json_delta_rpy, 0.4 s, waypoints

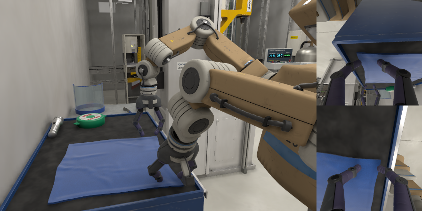R 400 -409 32, 0 0 -100, -100 0 0, 38, tips 0 -28 146, 0 27 146. L 407 -116 28, 0 -50 -87, 100 0 0, 38, tips 0 27 146, 0 -27 147. Camera 557 364 355, -23 -93 -27, -97 24 -1

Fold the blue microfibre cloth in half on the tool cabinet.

{"right": {"position": {"x": -0.6, "y": 0.1, "z": -13.2}, "thumb": {"thumb_x": 0.0, "thumb_y": 0.3, "thumb_z": -0.4}, "index": {"index_x": 0.0, "index_y": 0.3, "index_z": -0.1}}, "left": {"position": {"x": 0.1, "y": 0.2, "z": -11.5}, "thumb": {"thumb_x": 0.0, "thumb_y": 0.5, "thumb_z": -0.5}, "index": {"index_x": 0.0, "index_y": -0.5, "index_z": 0.0}}}
